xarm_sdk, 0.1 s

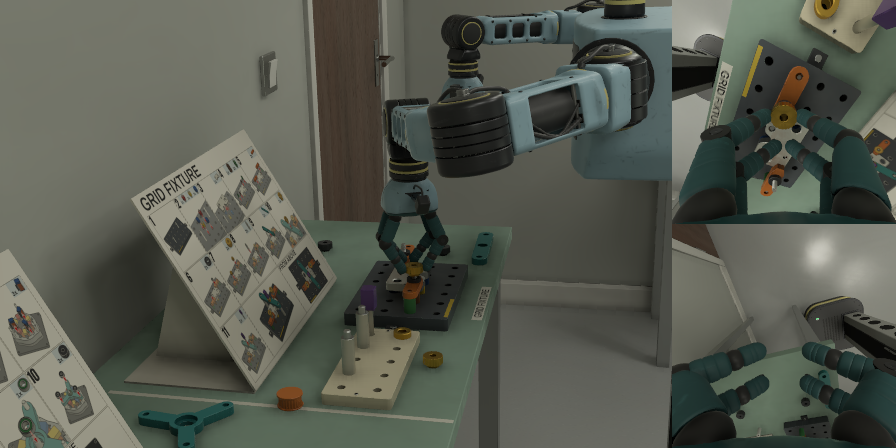R 350 -348 150, 0 0 -100, -97 25 0, 30, tips 19 -23 109, 19 23 109, -19 23 109, -19 -22 109. L 361 186 83, 0 0 -100, 91 41 0, 22, tips 18 19 131, 19 -20 131, -19 -10 128, -19 9 128. Base. Camera 89 1582 596, 26 -92 -30, -97 -25 -5
right.set_servo_cartesian([349.6, -347.6, 149.6, 180.0, 0.3, -104.7])
right.set_gripper_position(227)
right.move_thumb(18.6, -22.7, 109.0)
right.move_index(18.6, 23.3, 109.0)
right.move_middle(-18.6, 23.1, 108.9)
right.move_ring(-18.6, -22.4, 108.6)
left.set_servo_cartesian([360.8, 185.8, 82.7, 179.9, -0.2, 114.4])
left.set_gripper_position(169)
left.move_thumb(18.5, 18.8, 131.2)
left.move_index(18.6, -19.5, 130.9)
left.move_middle(-18.6, -9.8, 128.1)
left.move_ring(-18.6, 9.2, 128.0)
base.move(0.0, 0.0, 0.0)

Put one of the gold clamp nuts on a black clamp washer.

right.set_servo_cartesian([349.5, -347.2, 149.9, 180.0, 0.2, -104.7])
right.move_thumb(18.6, -22.6, 108.9)
right.move_index(18.6, 23.5, 109.0)
right.move_middle(-18.6, 22.5, 108.2)
right.move_ring(-18.6, -22.5, 108.7)
left.set_servo_cartesian([348.4, 184.5, 82.5, 179.9, -0.2, 77.9])
left.set_gripper_position(53)
left.move_thumb(18.5, 9.7, 128.1)
left.move_index(18.6, -5.9, 126.0)
left.move_middle(-18.6, -7.4, 127.2)
left.move_ring(-18.6, 6.7, 126.8)
base.move(0.1, 0.2, 0.0)
